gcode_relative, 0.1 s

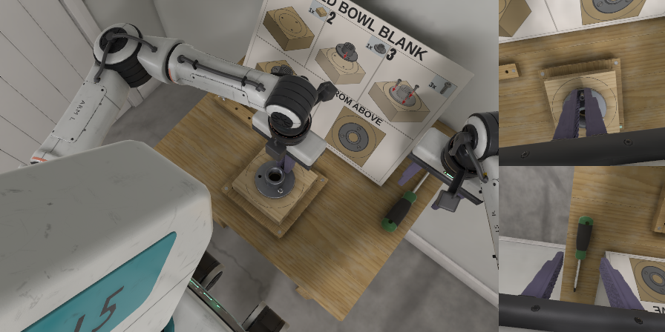R 545 -188 907, 0 0 -100, 0 100 0, 64. L 431 52 877, 0 -1 -100, 0 -100 1, 10. Base. Camera 196 -101 1641, 23 25 -94, 65 -76 -5

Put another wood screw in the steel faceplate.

T2 G91 G1 X0.0 Y0.0 Z0.0 A0.0 B0.0 C0.0 S21.5
